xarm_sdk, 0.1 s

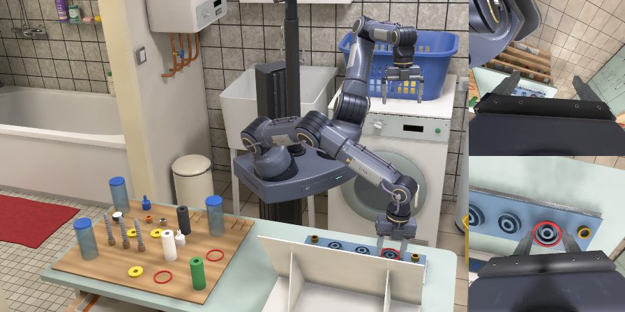R 603 -64 56, -5 -9 -99, 56 82 -10, 57. L 248 281 353, 16 -11 -98, 56 83 0, 110. Base. Camera 1595 -1024 1125, -80 37 -47, 46 89 -8
right.set_servo_cartesian([602.9, -64.5, 56.0, -174.0, 0.3, 146.1])
right.set_gripper_position(444)
left.set_servo_cartesian([247.8, 281.2, 352.6, -180.0, 11.5, 145.7])
left.set_gripper_position(850)
base.move(0.0, 0.0, 0.0)

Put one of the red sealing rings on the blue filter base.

right.set_servo_cartesian([602.9, -63.9, 53.3, -174.1, 0.3, 146.1])
right.set_gripper_position(386)
left.set_servo_cartesian([247.8, 281.2, 352.6, -180.0, 11.6, 145.7])
base.move(0.0, 0.1, 0.0)
